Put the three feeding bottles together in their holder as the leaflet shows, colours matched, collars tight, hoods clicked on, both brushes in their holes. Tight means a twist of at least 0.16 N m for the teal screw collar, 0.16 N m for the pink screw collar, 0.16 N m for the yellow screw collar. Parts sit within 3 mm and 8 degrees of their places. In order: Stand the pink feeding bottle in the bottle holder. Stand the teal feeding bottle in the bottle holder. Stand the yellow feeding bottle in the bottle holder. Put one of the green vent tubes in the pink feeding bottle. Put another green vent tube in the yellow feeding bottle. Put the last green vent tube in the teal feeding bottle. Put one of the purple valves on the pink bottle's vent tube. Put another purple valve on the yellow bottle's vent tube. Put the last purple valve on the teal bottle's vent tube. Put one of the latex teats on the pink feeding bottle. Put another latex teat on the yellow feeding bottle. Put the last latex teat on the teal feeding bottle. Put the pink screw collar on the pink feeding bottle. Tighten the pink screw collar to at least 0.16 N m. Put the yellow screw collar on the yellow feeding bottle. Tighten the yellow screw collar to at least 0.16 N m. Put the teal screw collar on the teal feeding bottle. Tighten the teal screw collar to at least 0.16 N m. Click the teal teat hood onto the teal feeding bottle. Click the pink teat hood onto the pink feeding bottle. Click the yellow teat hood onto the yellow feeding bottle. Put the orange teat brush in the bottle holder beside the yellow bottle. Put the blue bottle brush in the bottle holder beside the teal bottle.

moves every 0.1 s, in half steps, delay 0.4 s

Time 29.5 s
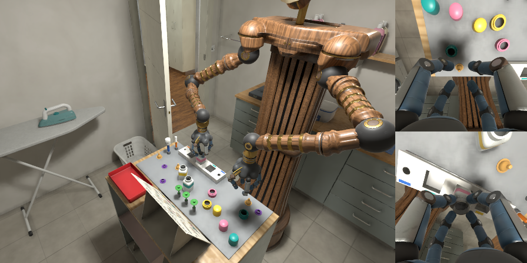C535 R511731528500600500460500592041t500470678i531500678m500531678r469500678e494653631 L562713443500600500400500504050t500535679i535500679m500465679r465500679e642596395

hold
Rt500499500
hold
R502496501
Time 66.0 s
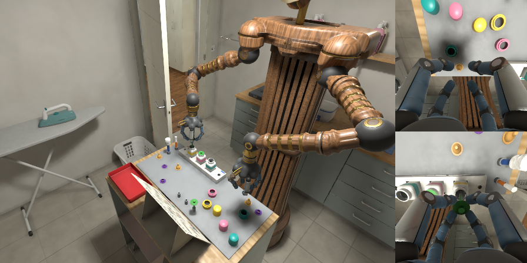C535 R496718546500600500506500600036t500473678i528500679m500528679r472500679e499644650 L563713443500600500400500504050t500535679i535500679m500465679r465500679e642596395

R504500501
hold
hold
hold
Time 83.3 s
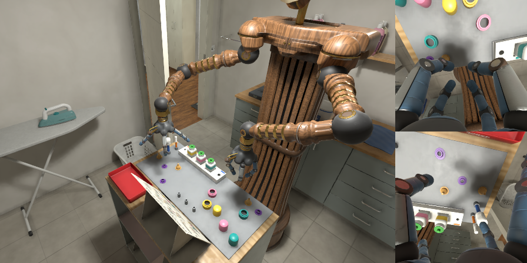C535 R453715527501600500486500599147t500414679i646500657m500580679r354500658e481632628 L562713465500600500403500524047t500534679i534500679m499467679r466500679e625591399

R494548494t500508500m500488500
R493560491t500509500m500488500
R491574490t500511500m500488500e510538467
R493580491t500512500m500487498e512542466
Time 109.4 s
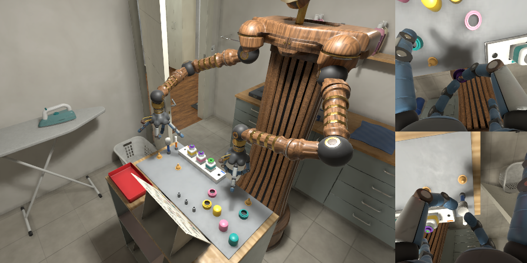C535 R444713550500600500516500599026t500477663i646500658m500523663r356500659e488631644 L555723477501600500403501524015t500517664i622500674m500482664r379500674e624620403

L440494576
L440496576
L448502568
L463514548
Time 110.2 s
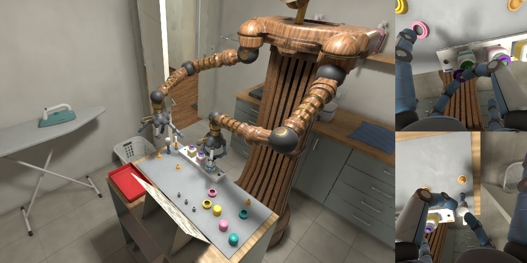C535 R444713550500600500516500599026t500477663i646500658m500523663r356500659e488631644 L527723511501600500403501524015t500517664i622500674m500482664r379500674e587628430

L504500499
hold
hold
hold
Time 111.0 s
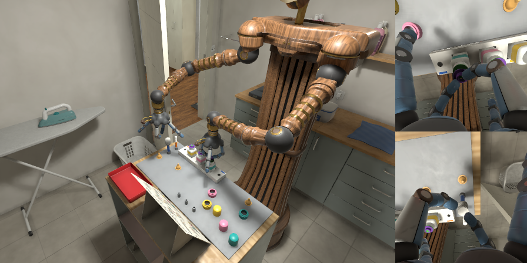C535 R444713550500600500516500599026t500477663i646500658m500523663r356500659e488631644 L526726512500600500403500524015t500517664i622500674m500482664r379500674e587629431

L504508499
L504508501
L502508501
L502508501
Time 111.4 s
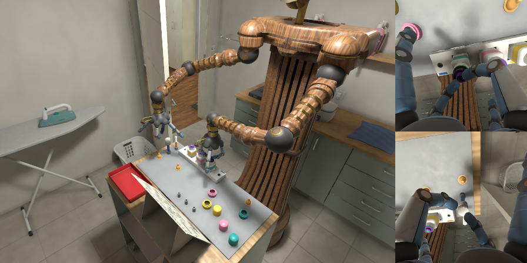C535 R444713550500600500516500599026t500477663i646500658m500523663r356500659e488631644 L526727512500600500403500524015t500517664i622500674m500482664r379500674e587630431

L504506501
L504506499
L503506499
L503498499
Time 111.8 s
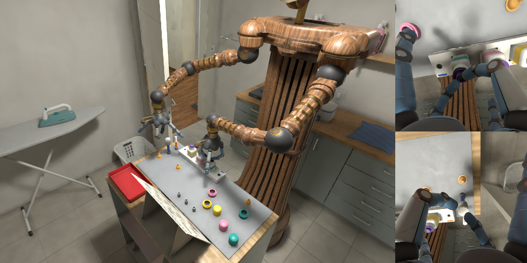C535 R444713550500600500516500599026t500477663i646500658m500523663r356500659e488631644 L526729512500600500403500524015t500517664i622500674m500482664r379500674e587631432

hold
hold
hold
hold
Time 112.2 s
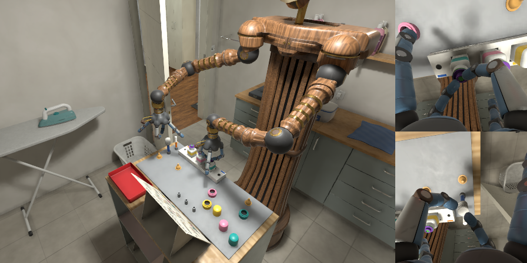C535 R444713550500600500516500599026t500477663i646500658m500523663r356500659e488631644 L526730512500600500403500524015t500517663i622500674m500482663r379500674e587631432

hold
Rt500499501m500501501r499500499
Rt500485510i494500506m500515510r505500504
Rt500458519i481500513m500542519r517500512
Rt500437517i470500518m500565516r525500515
Rt500437506i471500515m500571505r526500513
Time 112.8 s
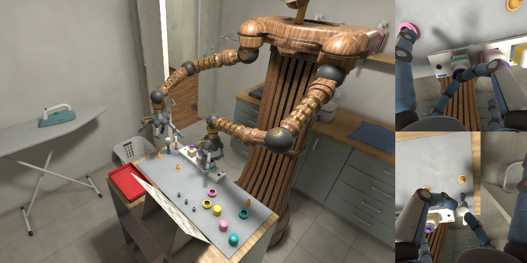C535 R444713550500600500516500599026t500477663i646500658m500523663r356500659e488631644 L526730512500600500403500524015t500517664i622500674m500482664r379500674e587631432

Rt500454497i481500509m500550497
Rt500475495
hold
Rr501500500
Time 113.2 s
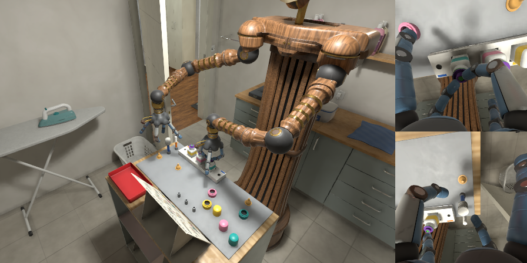C535 R444713550500600500516500599103t500438682i629500670m500560682r373500672e488631644 L526730512500600500403500524015t500517664i622500674m500482664r379500674e587631432

hold
R503500499t500507500i496500500m500496500r504500500 Lt500497498m500504497
R501508498t500513500i490500500m500491500r509500500 Lt500499499m500501499
R498516499t500512500i488500500m500488500r512500500 Lt500501500m500499500
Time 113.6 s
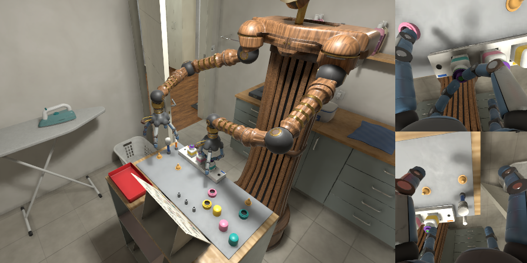C535 R444713550500600500516500599196t500391679i610500679m500609679r390500679e488631644 L526730512500600500403500524015t500517664i622500674m500482664r379500674e587631432

R498524499t500509500i489500500m500489500r511500500 Lt500502500m500498500
R496528499t500505500i489500500m500489500r511500500 L503490499t500503500m500497500
R495530496t500504500i489500500m500489500r511500500 L505466498499498502500t500506500i510500494m500495500r490500494
R495528496t500504500i489500500m500489500r511500500 L515450488499496502500i516500490r485500491
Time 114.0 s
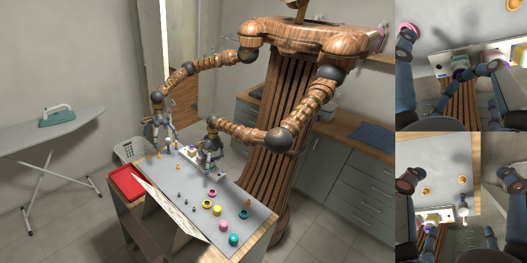C535 R443715549500600500516500599183t500400679i602500679m500603679r397500679e488632643 L526730512500600500403500524015t500517664i622500674m500482664r379500674e587631432

R497528497t500506500i489500500m500489500r511500500 L535456462500496500500t500503500i518500488r485500491
R499528497t500508500i489500500m500489500r511500500 L553470436501494498500i514500490r488500492
R499528497t500508500i488500500m500489500r511500500 L560478424501494498500i509500493r490500493
R496528499t500509500i488500500m500489500r512500500 L560484424500496500500t500499499r492500493
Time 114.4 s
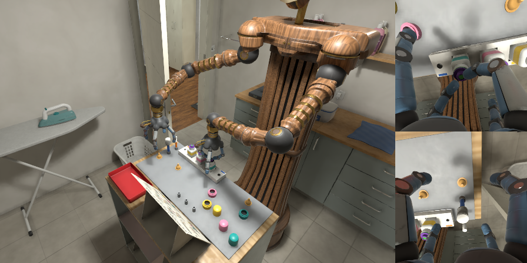C535 R442722549500600500516500599161t500408679i589500679m500589679r411500679e488635641 L526725511499600500403499523023t500522664i627500671m500479663r374500672e588628429

R494528498t500509500i488500500m500488500r512500500 L561486424500496500500i503500498m500500499
R496530499t500509500i488500500m500488500r512500500 L563486427501496498500
R496530499t500509500i488500500m500488500r512500500e502520482 L561486426499494497500r495500496
R496528499t500509500i488500500m500488500r512500500e502520482 L559486426499494497500r495500496
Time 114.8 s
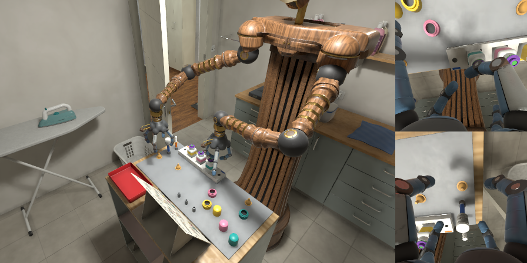C535 R441728548500600500516500599142t500416679i577500679m500577679r423500679e489637639 L535719500499600500402499519027t500523664i643500660m500477663r360500662e598625419

R497528497t500511500i488500500m500488500r512500500 L561486426501496498500i502500498
R496528499t500512500i488500500m500487500r513500500 L560488428501496498500i502500498r497500497e585480465
R499522497t500512500i487500500m500487500r513500500 L550490439498494499500
R498514499t500512500i487500500m500487500r513500500 L535492457
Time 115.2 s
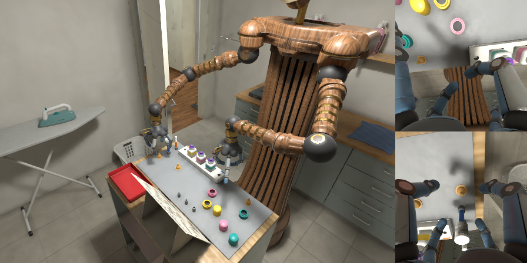C535 R439735548500600500516500599117t500427679i563500679m500563679r437500679e489640637 L548716483499600500401499516026t500523663i645500659m500477663r359500662e616620407

R500506500t500512500i487500500m500487500r513500500 L518496479501498498500i503500497
Rt500512500i488500500m500488500r512500500
Rt500512500i494500500m500494500r506500500
R502498501t500512500i496500500m500495500r505500500
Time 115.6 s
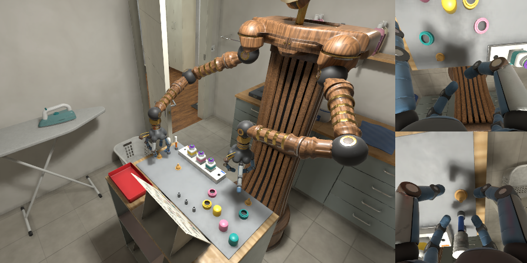C535 R438741547500600500516500599088t500441679i548500679m500548679r452500679e490643634 L560713468499600500401499512026t500522663i644500659m500477663r355500658e634615399

Rt500503500i497500499m500497499r503500499
Rt500502498i493500497m500492497r508500497
Rt500502500i499500500m500499500r501500500
R506502500t500504500m500501500
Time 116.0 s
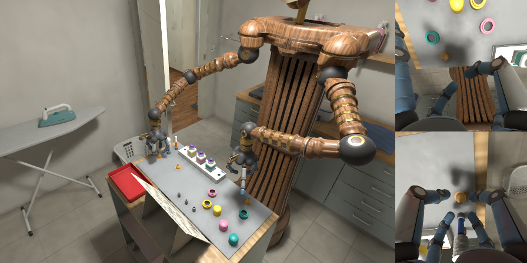C535 R438742547500600500516500599059t500456679i535500679m500535680r465500679e490643634 L562713465500600500401500511026t500522663i644500660m500477663r354500657e638614398

R508510503r497500501
R506524502t500501500i500500499m500501500r499500500
R502536501t500503499i495500498m500495498r505500498
R503542499t500502500i501500500m500501500r499500500
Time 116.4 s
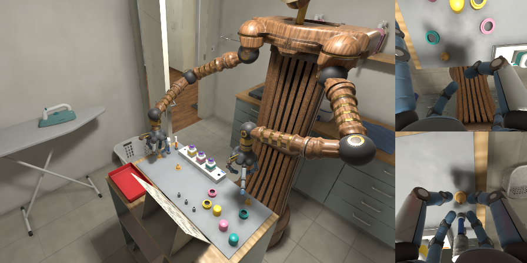C535 R438742547500600500516500599048t500463678i531500678m500530678r470500678e490644634 L563713465500600500401500511026t500522663i644500660m500477663r354500657e637614398

R504542499t500502499i498500499m500497499r503500499
R504528501t500501501i503500501m500503501r497500501
R502508501
hold
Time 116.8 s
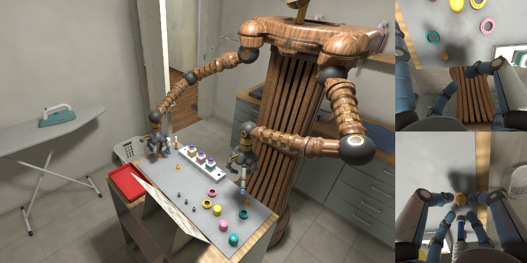C535 R438748548500600500516500599047t500465678i531500678m500531678r469500678e491646632 L562713465500600500401500511026t500522663i644500660m500477663r354500657e637614398

hold
Rt500502500i499500500m500499500r501500500
Rt500508500i493500500m500493500r507500500
Rt500513500i489500500m500489500r512500500
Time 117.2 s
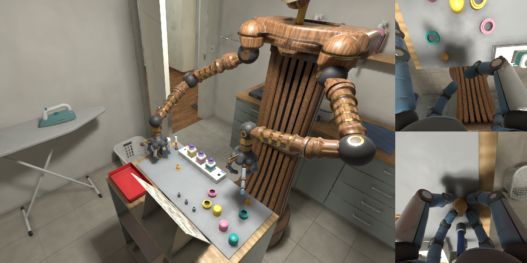C535 R438754548500600500516500599045t500467679i532500678m500532678r468500679e491648630 L562713465500600500401500511026t500522663i644500660m500477663r354500657e637614398

Rt500512500i488500500m500489500r512500500
Rt500506500i495500500m500495500r506500500
Rt500502499m500499499r502500499
Rt500505497i495500497m500494497r506500496
Rt500506497i493500496m500492496r508500496
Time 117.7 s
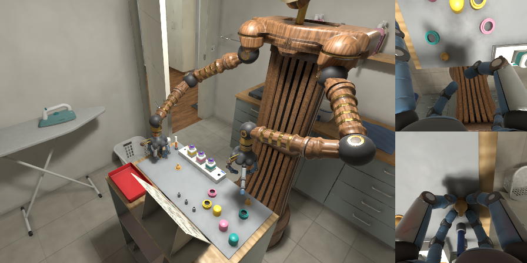C535 R438754548500600500516500599033t500475679i527500679m500527679r473500679e491648631 L562713465500600500401500511026t500522663i644500660m500477663r354500657e637614398

hold
Ri494500497r507500497
Rm500493497
hold
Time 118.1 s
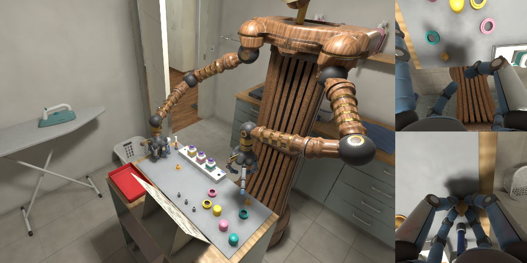C535 R438754548500600500516500599026t500479680i523500679m500524679r477500679e491648631 L562713465500600500401500511026t500522663i644500660m500477663r354500657e637614398

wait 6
R504494501
R504472501
R504444499e494484511
R506418500e491474518
R511400498e486462521
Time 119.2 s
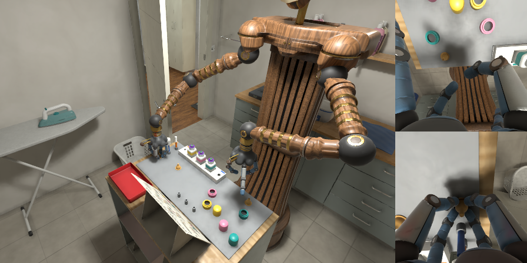C535 R438754548500600500516500599025t500480679i522500679m500524679r477500679e491648631 L562713465500600500401500511026t500522663i644500660m500477663r354500657e637614398

R518394496e484458520
R527396495e486460516
R545406489
R564420481
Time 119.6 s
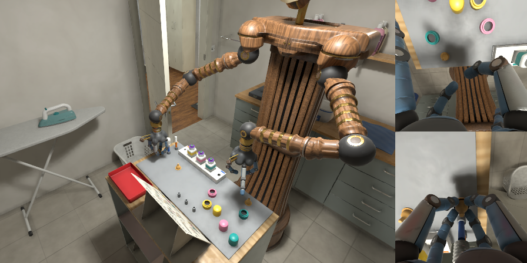C535 R439743548499600500516500599025t500480679i522500679m500524679r477500679e491644635 L562713465500600500401500511026t500522663i644500660m500477663r354500657e637614398

R581446476
R594472475
R603490474e506520494
R608498471e509528488
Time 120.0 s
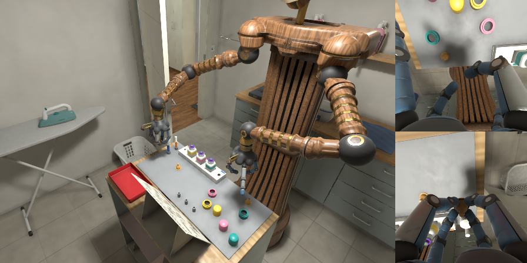C535 R445721546499600500516500599025t500480679i522500679m500524679r477500679e489636641 L562713465500600500401500511026t500522663i644500660m500477663r354500657e637614398

R608502471e506528483
R606502472e504528478
R606504472e505530474
R604508472e505532470
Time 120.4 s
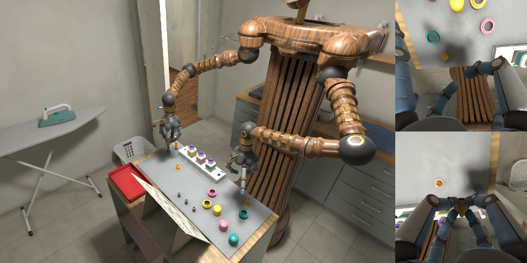C535 R467714540499600500516500599025t500480679i522500679m500524679r477500679e490638642 L563713465500600500401500511026t500522663i644500660m500477663r354500657e637614398

R602512471e504534465
R601518475e505536463
R582522479e507534469
R556526486i495499498m499493497r507501497
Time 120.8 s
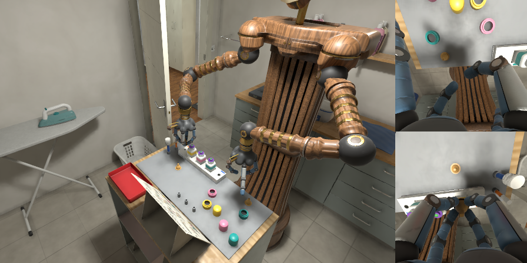C535 R490715534499600500516500599025t500480679i522500679m500524679r477500679e492644638 L562713465500600500401500511026t500522663i644500660m500477663r354500657e637614398

R530522494
R511516500
hold
hold
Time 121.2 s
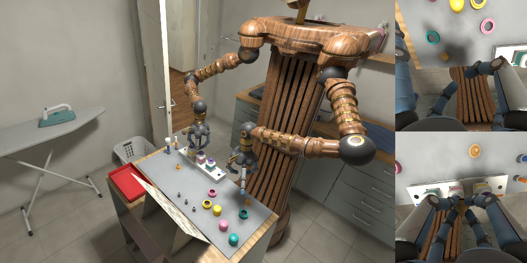C535 R508718529499600500516500599025t500480679i522500679m500524679r477500679e493650632 L563713465500600500401500511026t500522663i644500660m500477663r354500657e637614398

hold
hold
R501500498
R499502497
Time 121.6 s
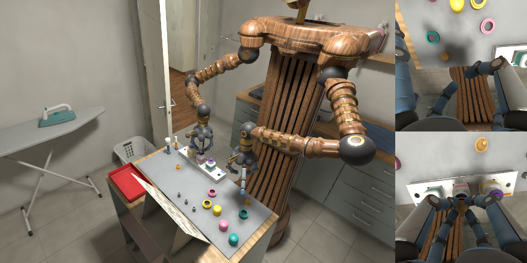C535 R511722528500600500516500599025t500480679i522500679m500524679r477500679e494652631 L563713465500600500401500511026t500522663i644500660m500477663r354500657e637614398

R501506498
R504508501
R504508501
R502508501
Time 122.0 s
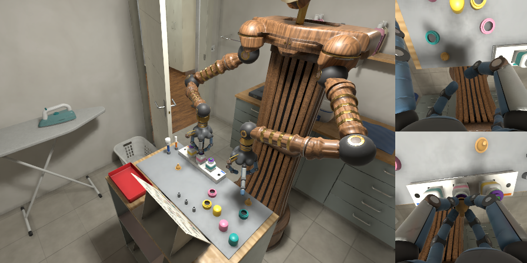C535 R511723528500600500516500599025t500480679i522500679m500524679r477500679e494652631 L563713465500600500401500511026t500522663i644500660m500477663r354500657e637614398

R502510501
R503510503
R503508503
R502506501
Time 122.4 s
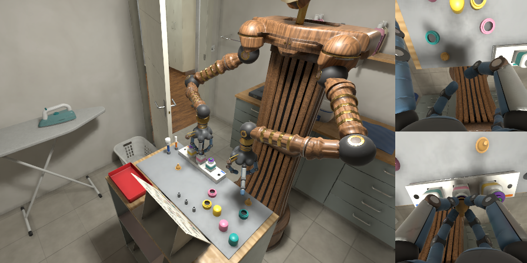C535 R511725528500600500516500599025t500480679i522500679m500524679r477500679e495652631 L563713465500600500401500511026t500522663i644500660m500477663r354500657e637614398

R502498501
Rr506499497
hold
hold
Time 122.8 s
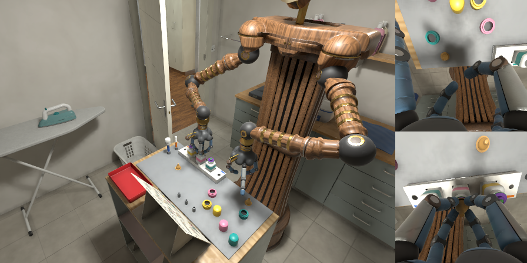C535 R511726528500600500516500599025t500480679i522500679m500524679r478500679e495653631 L563713465500600500401500511026t500522663i644500660m500477663r354500657e637614398

hold
hold
hold
Rt500504498i495500498r505500498
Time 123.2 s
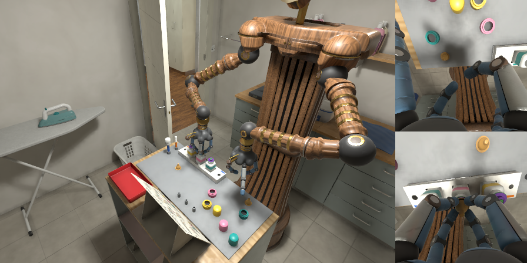C535 R511726528500600500516500599025t500480679i522500679m500524679r477500679e495653631 L563713465500600500401500511026t500522663i644500660m500477663r354500657e637614398

Rt500502499i498500499m500497499r502500499
Rt500499500i501500500m500501500r499500500
Rt500499500r499500500
Rt500498500i502500500m500502500r498500500
Rt500498500i503500500m500503500r498500500
Rt500495500i505500500m500505500r496500500
R503498499t500490500i510500500m500509500r491500500
Ri507500500m500506500r493500500
Rt500494499m500503500
Rt500498499
hold
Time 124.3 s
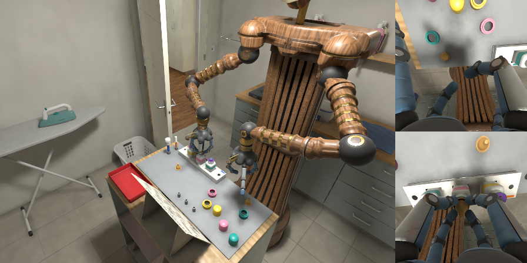C535 R511726528500600500516500599032t500476680i526500679m500528679r474500679e495653631 L563713465500600500401500511026t500522663i644500660m500477663r354500657e637614398

hold
hold
R502496501
R502476501
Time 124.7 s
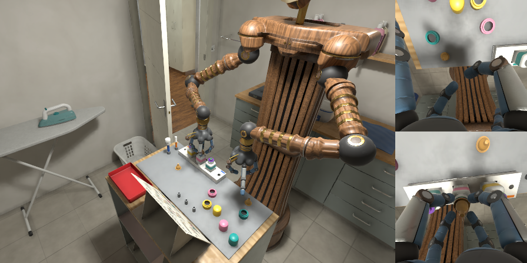C535 R511726528500600500516500599047t500467679i533500679m500533679r467500679e495653631 L563713465500600500401500511026t500522663i644500660m500477663r354500657e637614398

R500450500
R482434496
R458428491e476472489
R433448486
R416478484
R414514486
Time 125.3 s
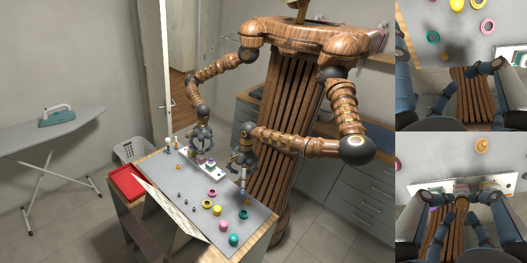C535 R511721528500600500516500599047t500467679i533500679m500533679r467500679e493651631 L563713465500600500401500511026t500522663i644500660m500477663r354500657e637614398

R422544487
R436566489e505518487
R450580492
R458586493
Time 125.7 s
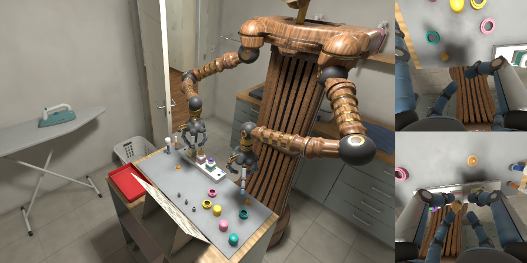C535 R497710525500600500516500599047t500467679i533500679m500533679r467500679e488644629 L563713465500600500401500511026t500522663i644500660m500477663r354500657e637614398

R462586493
R468576495
R476560496e512524483
R487534500
